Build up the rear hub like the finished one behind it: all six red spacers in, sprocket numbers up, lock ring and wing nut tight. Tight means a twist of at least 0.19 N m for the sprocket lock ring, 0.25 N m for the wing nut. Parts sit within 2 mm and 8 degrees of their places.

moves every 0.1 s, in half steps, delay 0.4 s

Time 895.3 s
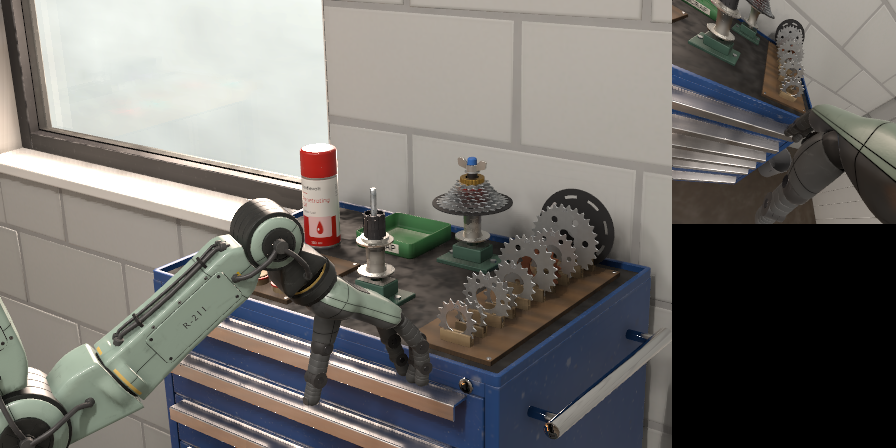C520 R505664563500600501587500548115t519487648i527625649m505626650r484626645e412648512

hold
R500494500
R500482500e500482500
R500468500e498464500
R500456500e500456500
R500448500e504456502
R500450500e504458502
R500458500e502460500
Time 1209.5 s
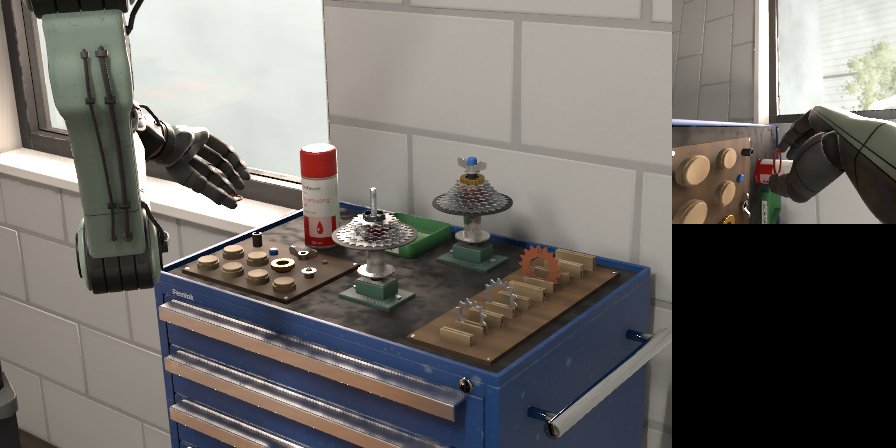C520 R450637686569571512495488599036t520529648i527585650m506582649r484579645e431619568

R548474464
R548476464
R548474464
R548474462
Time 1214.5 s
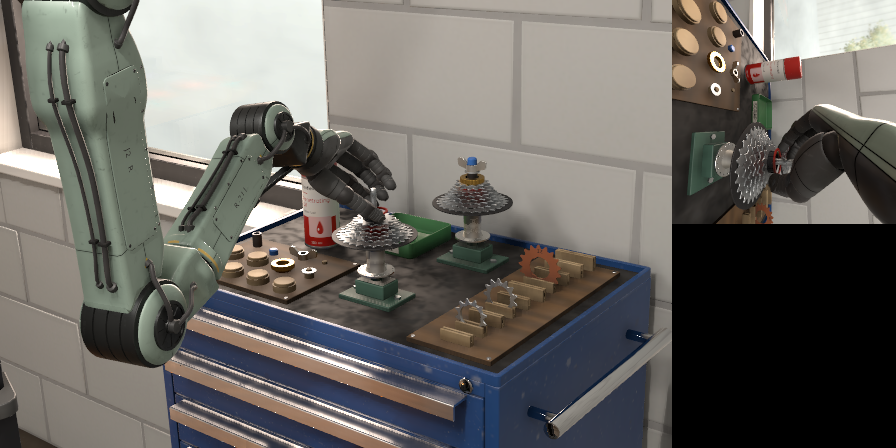C520 R510631640570571511496489599036t520529648i527585650m506582649r484579645e442628533

R500502500
hold
hold
Rt501503500i500496499
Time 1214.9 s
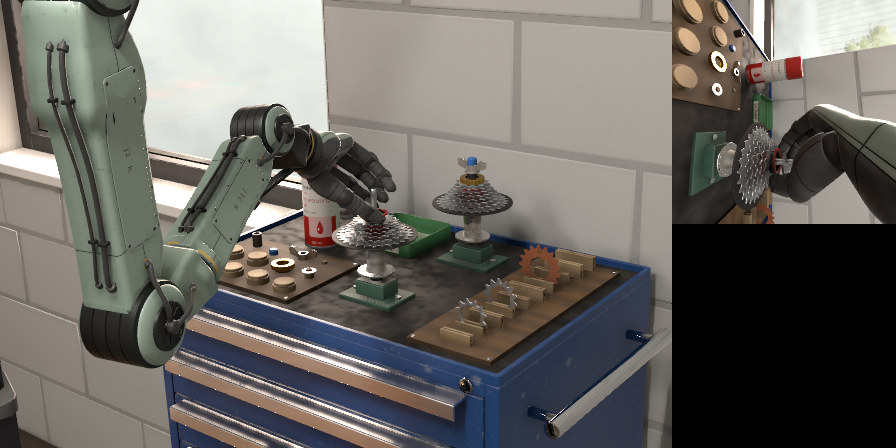C520 R510632640570571511496489599036t519529648i527585650m506582649r484579645e442628533

Rt500501500i500499500
Rt500500499i500501500
Rt500500499m500501500r500501500
Rt500499500i500501500m500502500r500502500
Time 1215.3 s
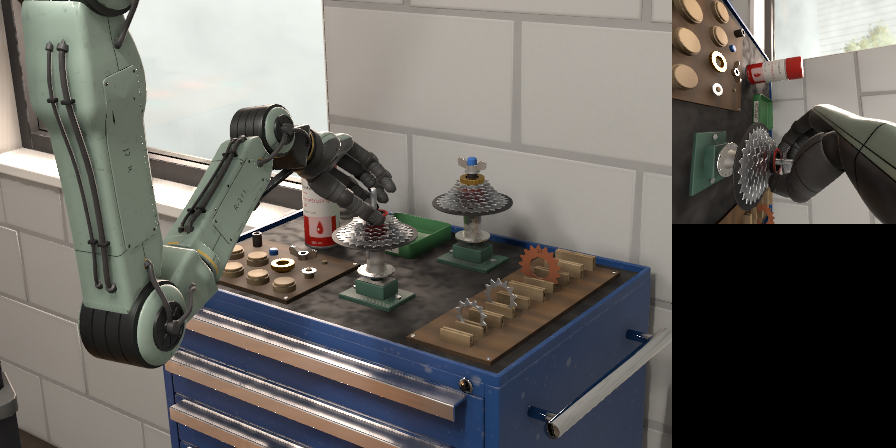C520 R510632640570571511496489599036t519529648i527585650m506582649r484579645e442628533

Ri500501500m500502500r500502500
Rt500497500i500503500m500504500r500504500
Rt500494500i500506500m500507500r500509500
Rt500493500m500508500r500512500
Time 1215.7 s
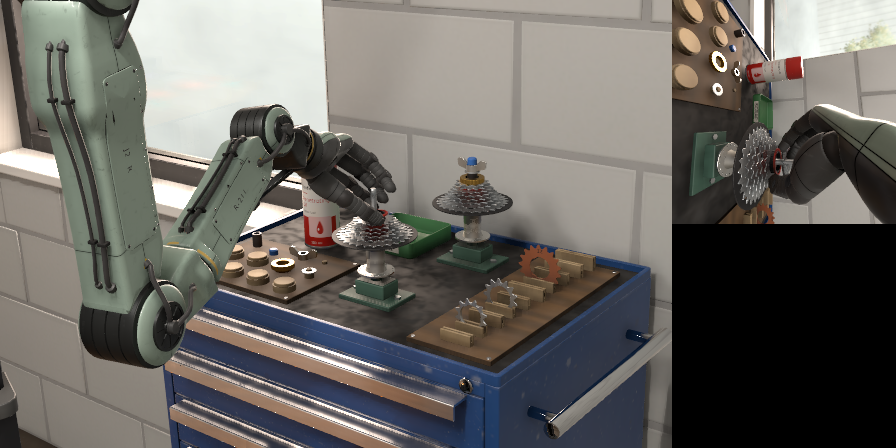C520 R510632640570571511496489599038t519528648i527587650m505583649r484579645e442628533

hold
hold
hold
hold
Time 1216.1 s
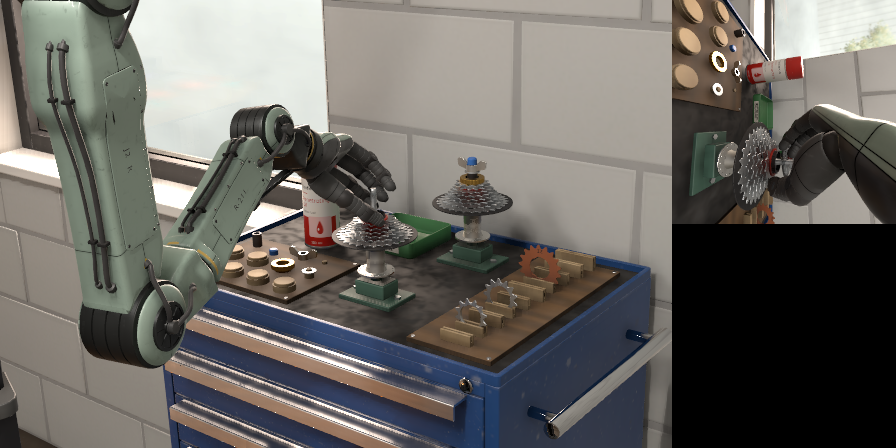C520 R510632640570571511496489599050t519522648i527592650m505590649r484589645e442628533

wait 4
R500492500
R500480498
R500468498
R500460500
R500460500500500502500
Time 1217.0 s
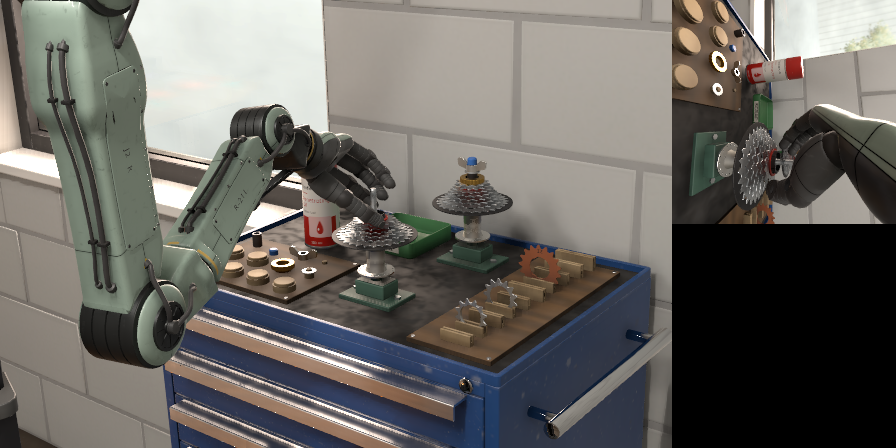C520 R510632640570571511496489599054t519520648i527593650m505593649r484593645e442628533

R500462498
R500472498
R500480500
R500488500
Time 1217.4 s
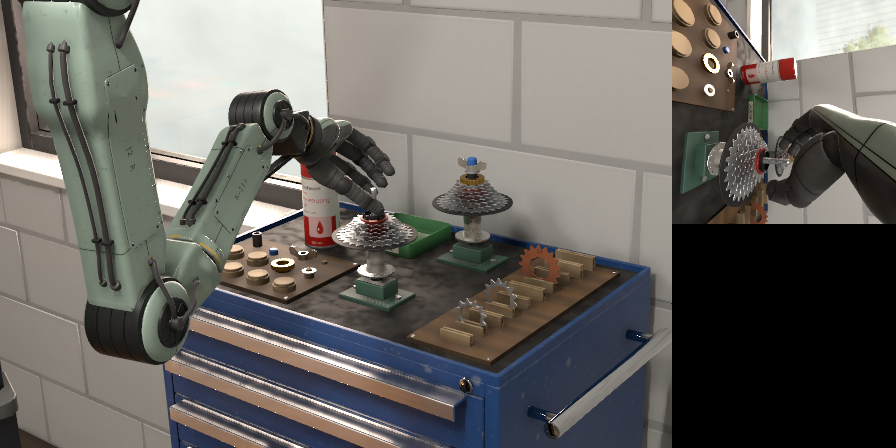C520 R510626640570571511496489599054t519520648i527593650m505593649r484593645e443627536

hold
hold
Ri500510499m500509500r500510500
Ri500513500m500517502r500517500
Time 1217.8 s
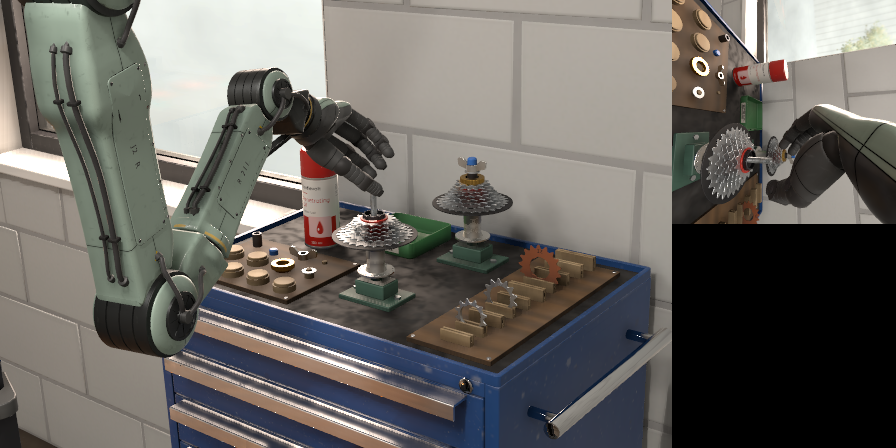C520 R510619640569571511496488599054t519520648i527593650m505593649r484593645e445627539

Rm500517502r500517500
Rm500517500r499517499
Rm500517499r499517497
Rm500517498r499517497
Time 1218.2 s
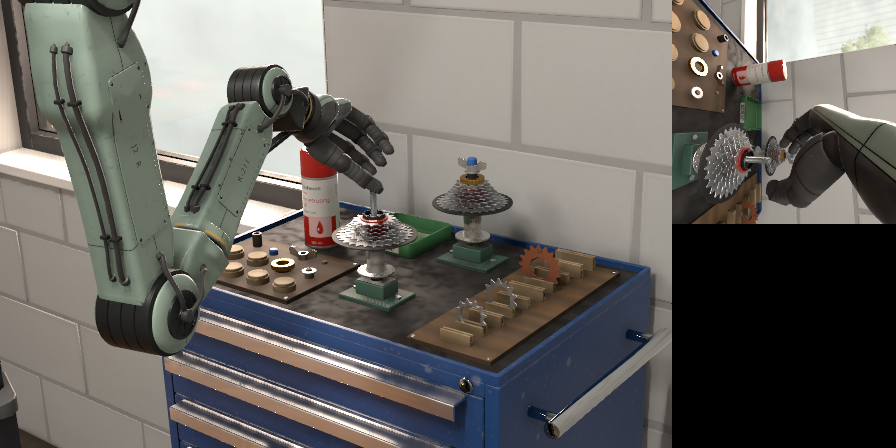C520 R510619639569571511496488599060t519519648i527599650m505598650r484600646e445627539

Rm500517497r499516495
Rm500517496r499516494
Rm500517495r499514494
Rm500515495r499509497
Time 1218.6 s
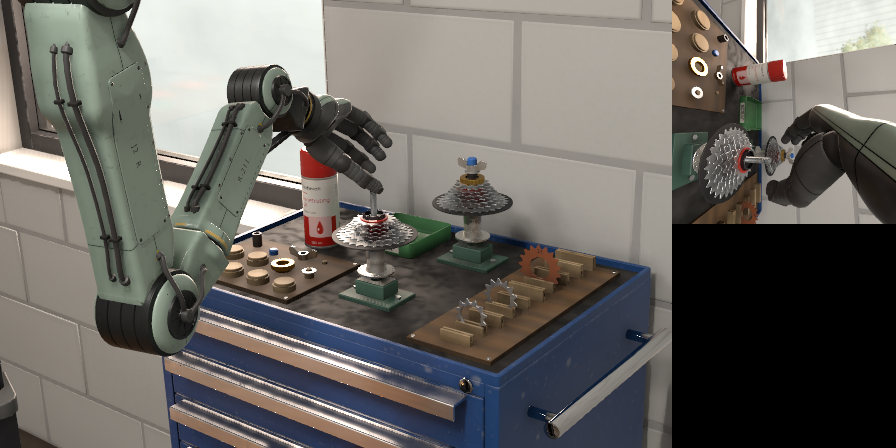C520 R510619639569571511496489599076t519519648i527606650m505622651r483623644e445627539

Rm500511496r499506498
Rm500508497r499505499
Rm500507498r500505498
R504498500502504502500m500506498r500505498
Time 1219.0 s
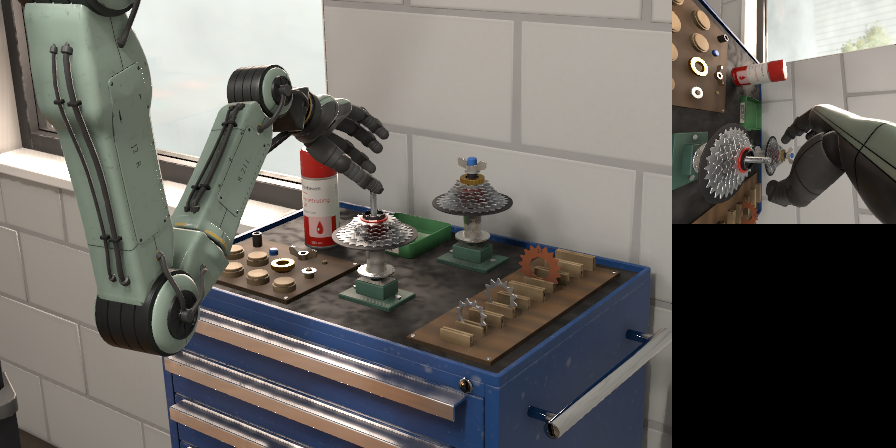C520 R510619639569571511496488599087t519519648i527606650m505645645r482644637e445627539

R508496497505508505500m500505498r500505498
R511494495505514511500
R515494494508518513500
R519492494508522515500
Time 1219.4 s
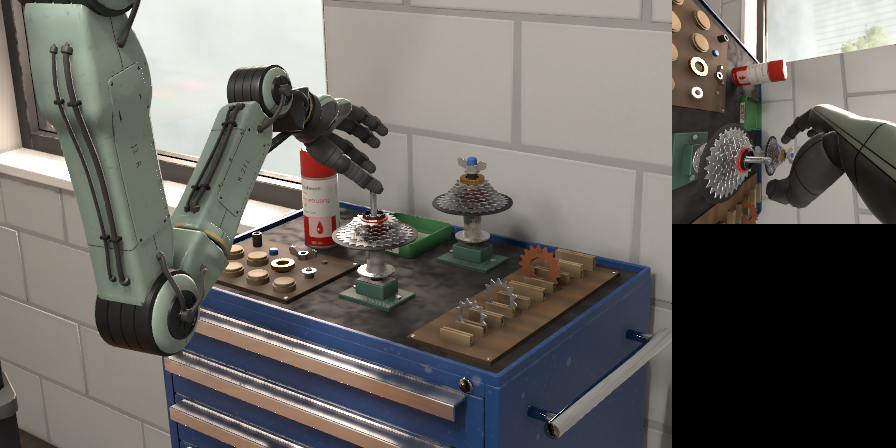C520 R511619639569572511497488599093t519519648i527606650m505658641r481651634e445627539

R521490493510524517500
R523492491510526519500
R523492491510526519500
R523492491510524517500
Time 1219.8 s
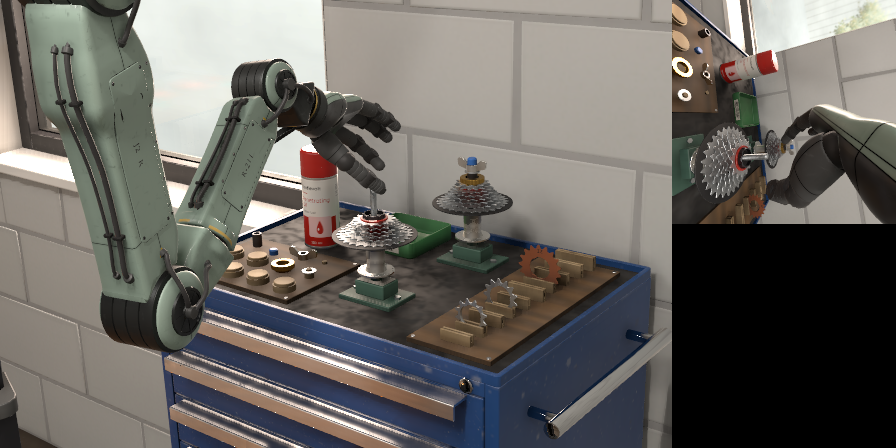C520 R513618638564577507509483598095t519519648i527606650m505661640r481655633e446627541

R525494489510524515500
R525496489512526515500
R523498487512526515500
R525498487512526515500
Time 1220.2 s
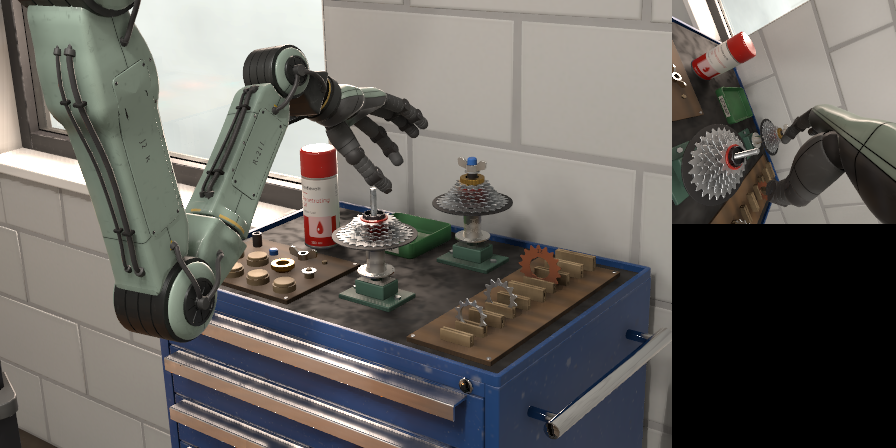C520 R518616636553585502531478593095t519519648i527606650m505661640r481655633e449626546

R527498489512526515500
R529500489512526513500
R529502487512526513500
R527504487514526513500
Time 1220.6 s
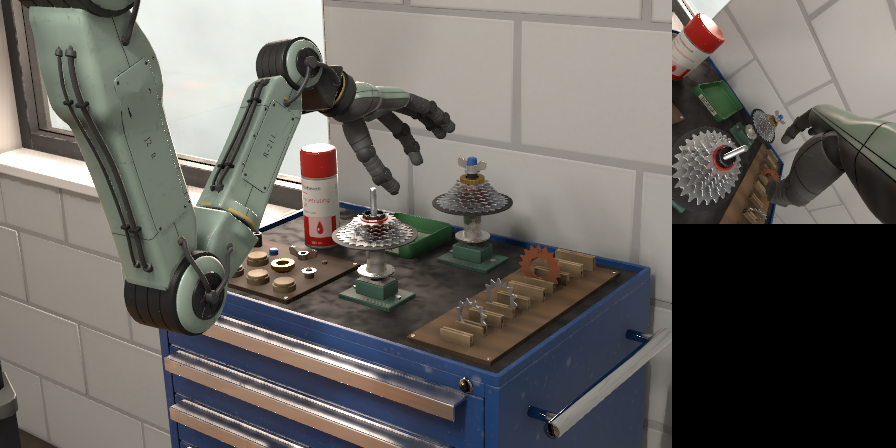C520 R523616633543590501551475582095t519519648i527606650m505661640r481655633e452625549

R526504485513528511500
R526504485513528511500
R527506487513526511500
R527510487513526509500
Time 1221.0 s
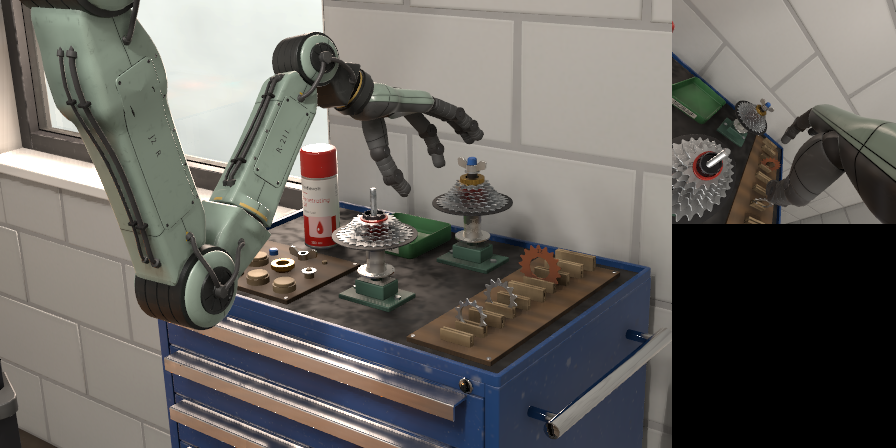C520 R528616631533594502569474567095t519519648i527606650m505661640r481655633e454624551

R526510485513528509500
R524510485513528509500
R522510485515528508500
R522512485515528506500
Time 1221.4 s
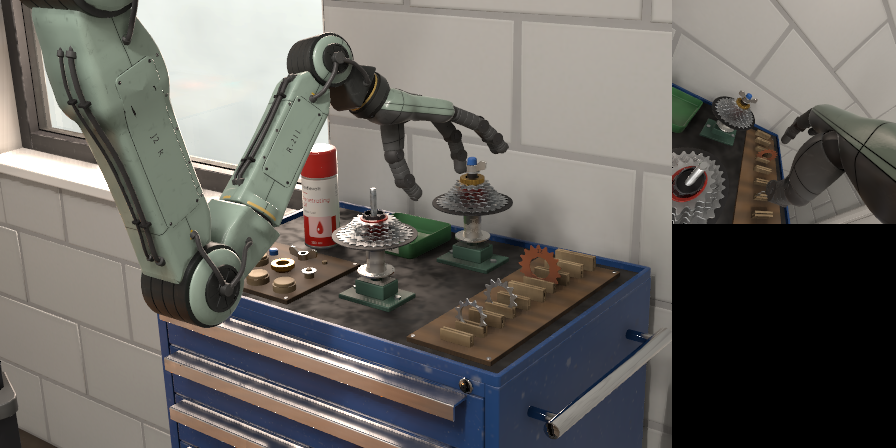C520 R534618628526596507584474548095t519519648i527606650m505661640r481655633e456624551

R523516487515528504500
R523518487515528504500
R521518488515526506500
R521520488515528504500
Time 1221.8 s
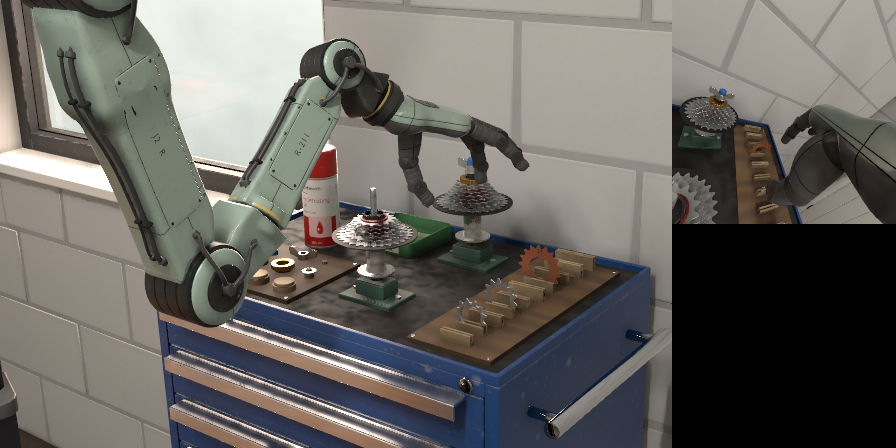C520 R540620624521597514594476522095t519519648i527606650m505661640r481655633e458623551

R519520488514528502500
R517520490514528502500
R515520490514528502500
R515520488514528502500
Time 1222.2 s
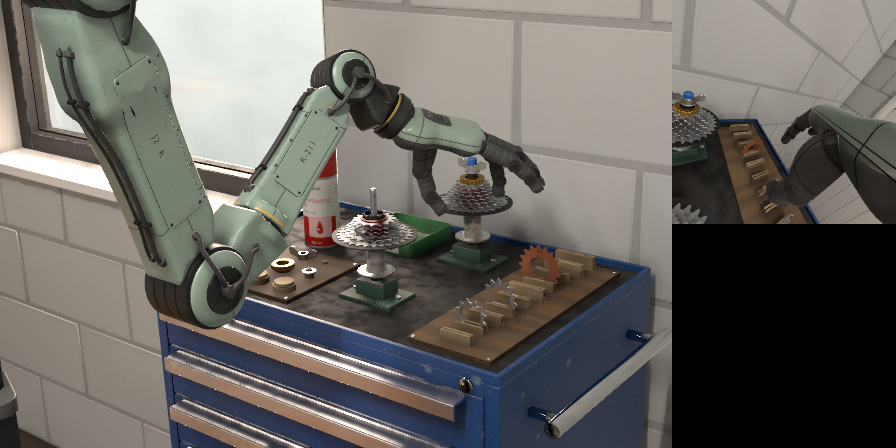C520 R545624622521596520598478502095t519519648i527606650m505661640r481655633e458624550

R513520490516528502500
R511520493516528500500
R509520493514528498500
R509520493516528498500
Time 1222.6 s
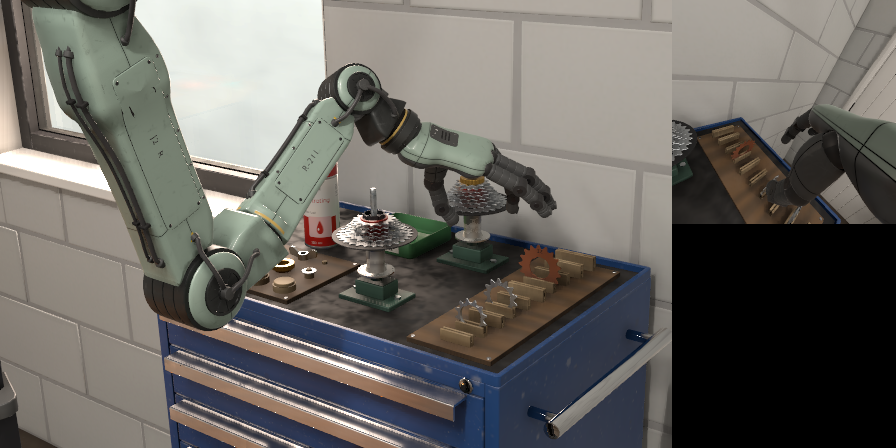C520 R549629619524593527595482475095t519519648i527606650m505661640r481655633e457624550

R509524493516528498500
R507528493514528498500
R507532493514526500500
R507540493514526500500
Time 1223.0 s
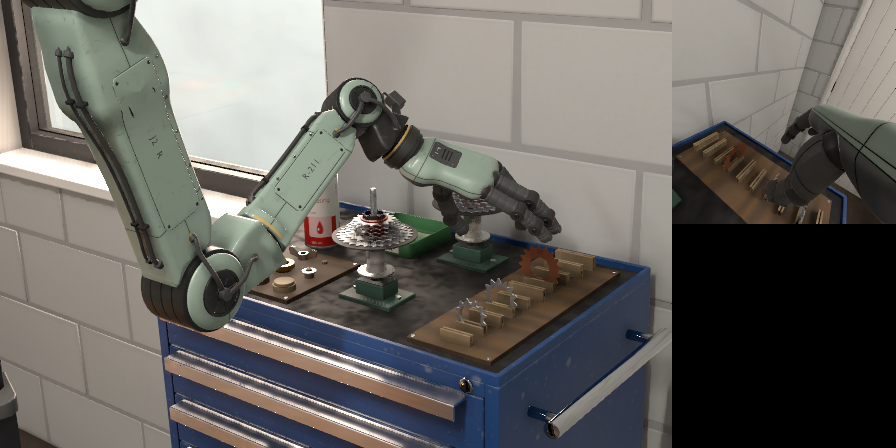C520 R551633618531590531588486455095t519519648i527606650m505661640r481655633e457624549

R507550495514522498500
R506550497508514499500
R502544500
R500534502
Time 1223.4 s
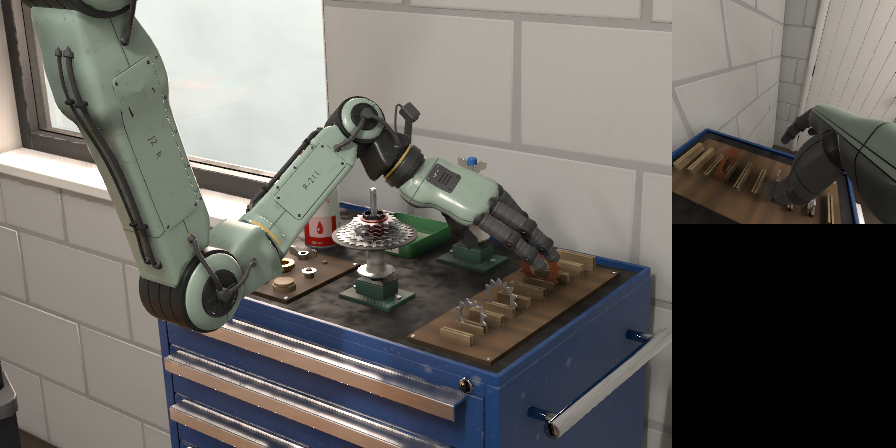C520 R554639616538586535577492436095t519519648i527606650m505661640r481655633e456624549

R498524500
R498512500
hold
hold
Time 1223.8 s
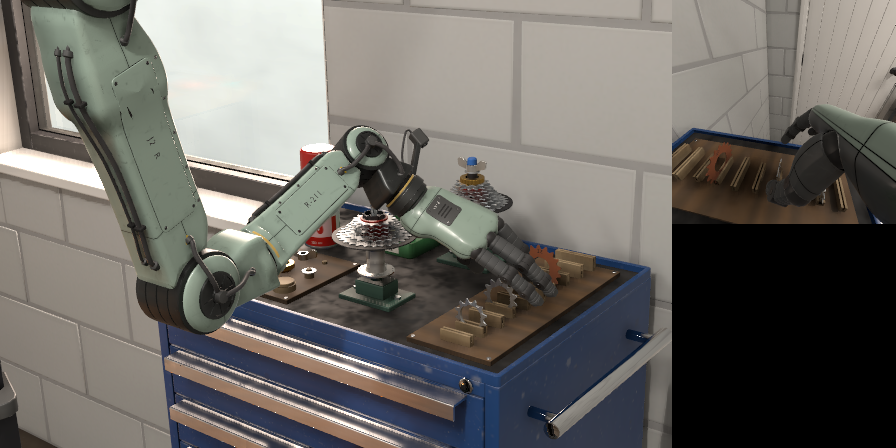C520 R555650616542584535570495429095t519519648i527606650m505661640r481655633e455624549

hold
R502504498
R502508498
R500510500
R500510500
R500512500
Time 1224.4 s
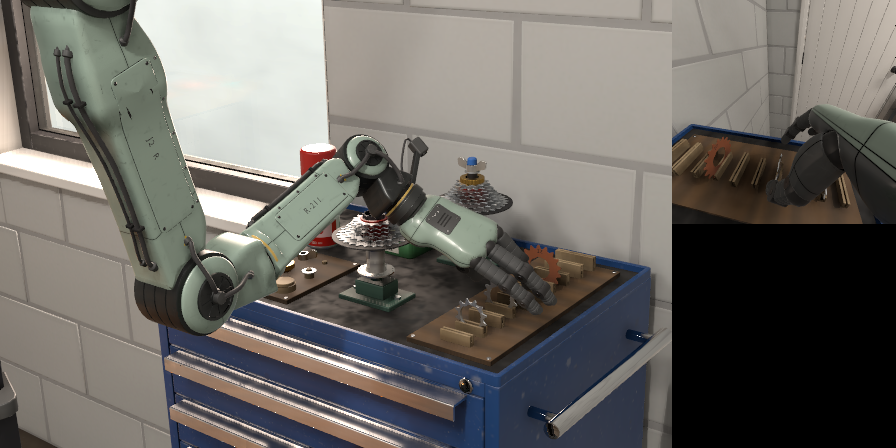C520 R555652616542584535571495429095t519519648i527606650m505661640r481655633e455625548

R502512498
R502510498
R500510498
R500510498
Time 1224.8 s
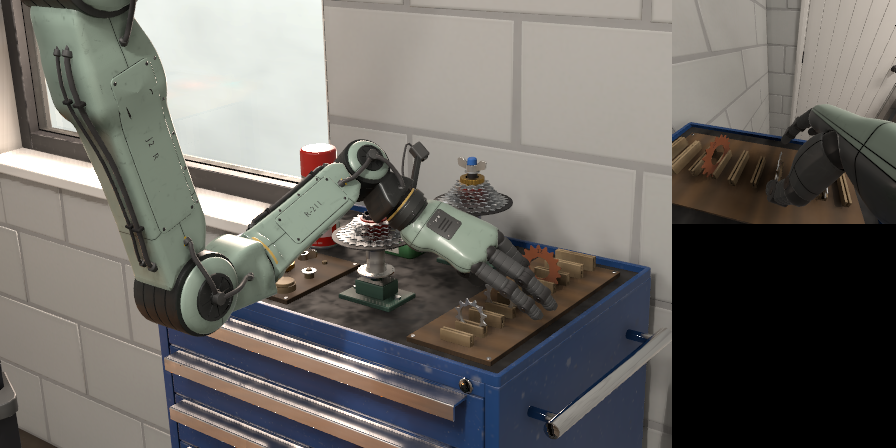C520 R555654616542584535571495429095t519519648i527606650m505661640r481655633e455625548

R502510498
R504510498
R506508497
R506504497
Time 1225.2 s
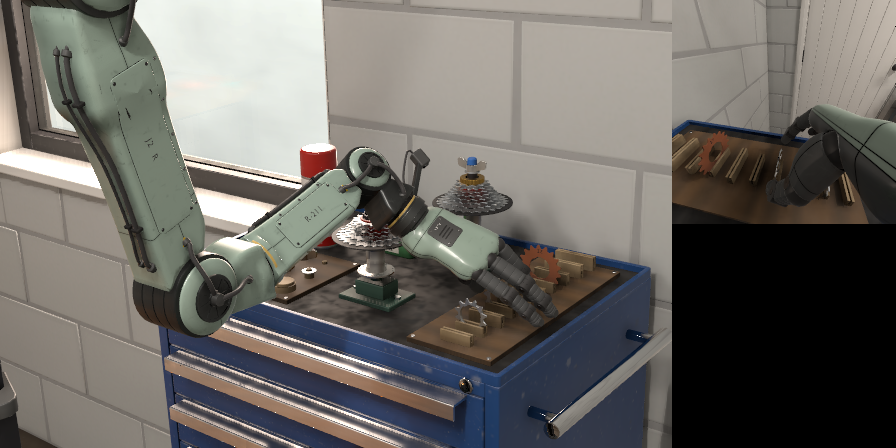C520 R555657615542584535571495429095t519519648i527606650m505661640r481655633e454625547

R504502498
hold
hold
Ri500499499
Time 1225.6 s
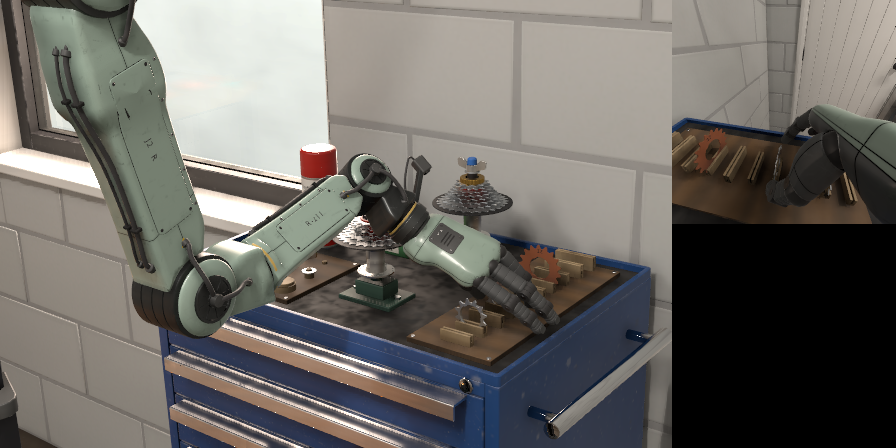C520 R556659615542584535571495429096t519518648i527606650m505661640r481655633e455625547

Ri500484500
hold
Ri500487500
Ri500494499
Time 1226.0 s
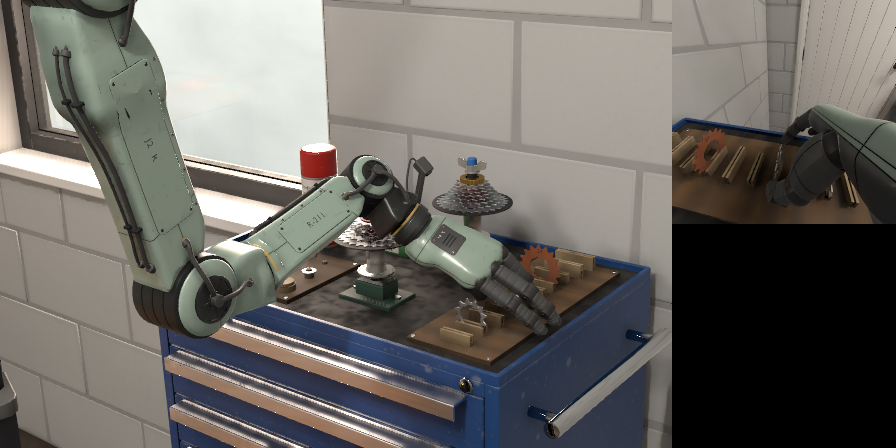C520 R556659615542584535571495429095t519519648i527606650m505661640r481655633e455625547

Ri500492499
Ri501490499
Ri501489499
hold
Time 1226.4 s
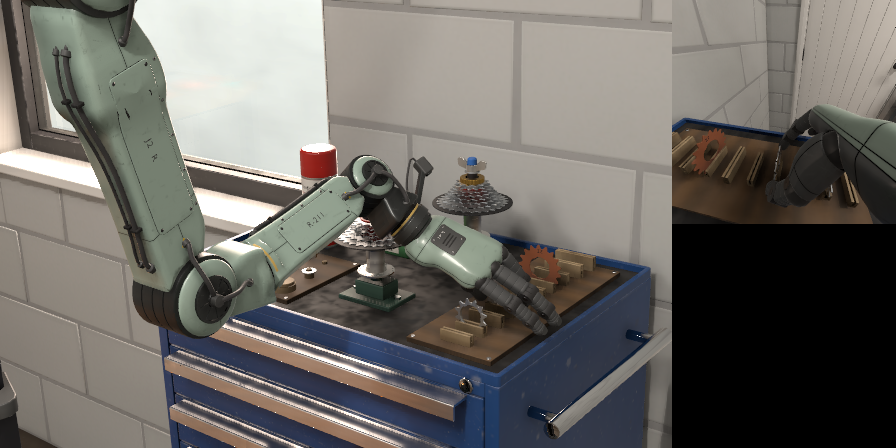C520 R556659615542584535571495429088t519518648i527590650m505661640r481655633e455625547

Ri499493499
Ri498496499
hold
hold
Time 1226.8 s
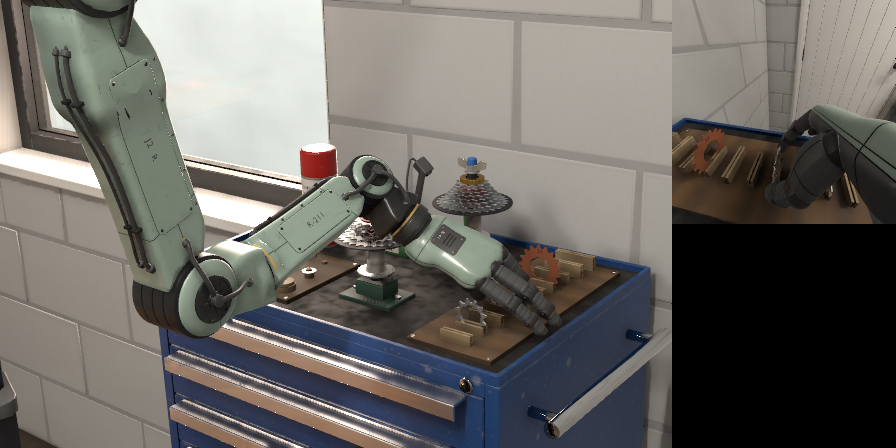C520 R556659615542584535571495429089t518514649i528584650m505661640r481655633e455625547

R502498500
R502496500
R500492500
R500492500
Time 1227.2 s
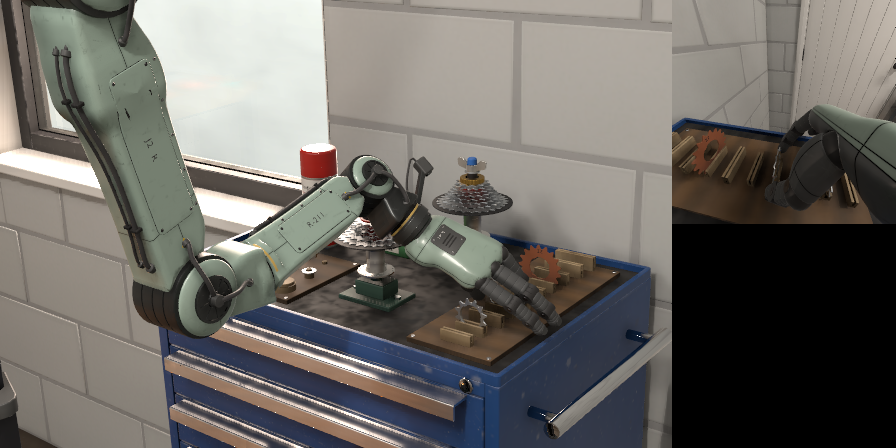C520 R556659615542584535571495429089t518514648i527585650m505661640r481655633e455625547

R500492500
R500490500
R500490500
R500490500
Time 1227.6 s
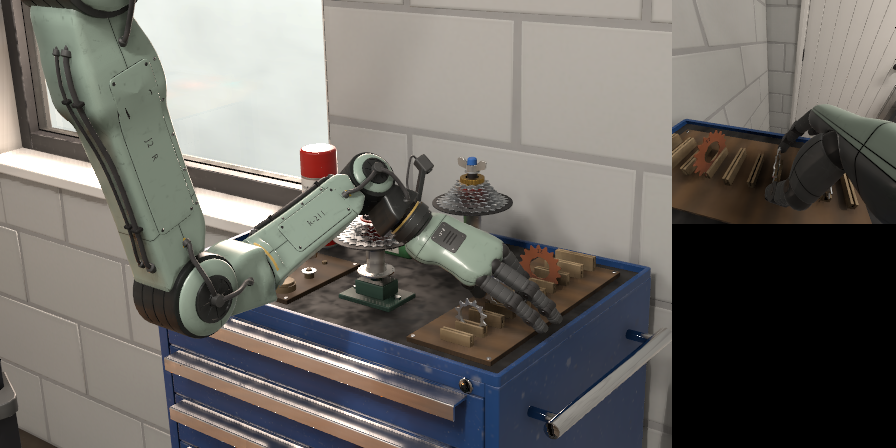C520 R556658615542584535571495429089t518514648i526585650m505661640r481655633e455625547

R500490500
R500490500
R500490500
R500492500
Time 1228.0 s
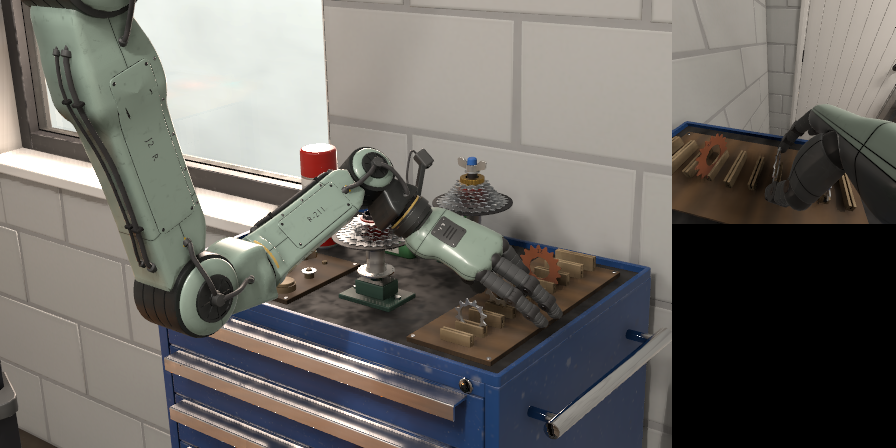C520 R556656615542584535571495429089t518514648i526585650m505661640r481655633e455625547

R500494500
hold
hold
hold
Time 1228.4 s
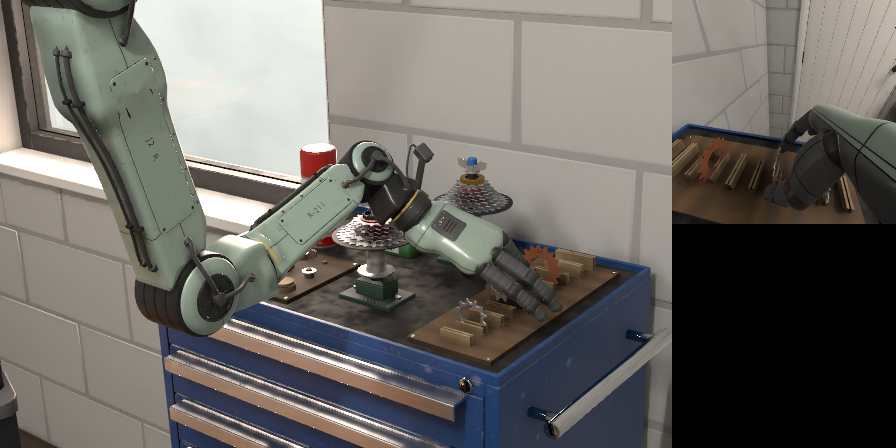C520 R556654615542584535571495429089t518514648i526585650m505661640r481655633e455625548

R500490500
R500476500
R500464502498496498500
R498454502494492499500
R496450504490486499500
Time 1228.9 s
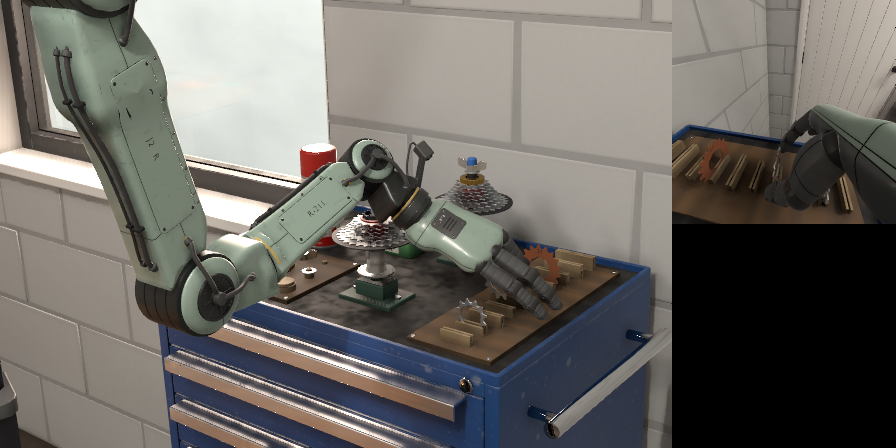C520 R556653615542584535571495429089t518514648i526585650m505661640r481655633e455625548

R493452507486480498500
R493458507484476498500
R495460507484476498500
R495462507486478498500
